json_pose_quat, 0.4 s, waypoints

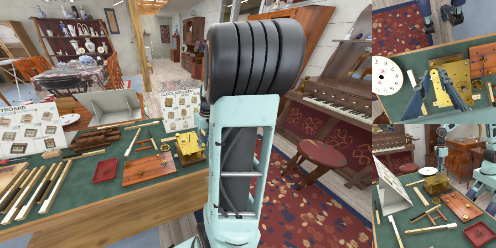R 417 -161 134, 0 0 -100, 0 100 0, 25. Base. Camera 2 103 603, 76 -30 -58, -37 -93 0
{"arm": {"position": [0.417, -0.161, 0.134], "rotation": [0.001, -0.001, 1.000, 0.001], "gripper": 0.025}, "base": [0.000, 0.000, 0.000]}

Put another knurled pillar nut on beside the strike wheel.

{"arm": {"position": [0.416, -0.161, 0.131], "gripper": 0.014}}
